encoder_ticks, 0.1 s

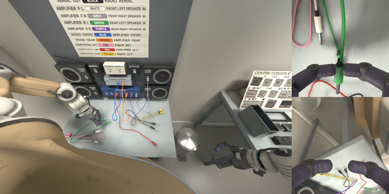R joints 73 59 -99 121 -47 -12 -22, 315 -217 171, 12 42 -90, -96 27 0, 20, tips 0 -19 130, 0 18 131. L joints 63 81 -112 109 -36 -15 -26, 231 453 76, 11 -10 -99, 70 72 0, 6, tips 0 10 128, 0 -12 129. Torso joints 590. Base. Head 26 50. Camera 84 34 714, 57 28 -77, 43 -90 0
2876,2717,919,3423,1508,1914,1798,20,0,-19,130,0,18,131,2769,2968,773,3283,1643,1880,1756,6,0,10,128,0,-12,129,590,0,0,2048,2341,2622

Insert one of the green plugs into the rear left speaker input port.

2876,2717,919,3422,1508,1914,1798,20,0,-19,130,0,18,131,2811,3012,820,3236,1571,1952,1854,0,0,-2,120,0,9,116,590,0,0,2048,2341,2622
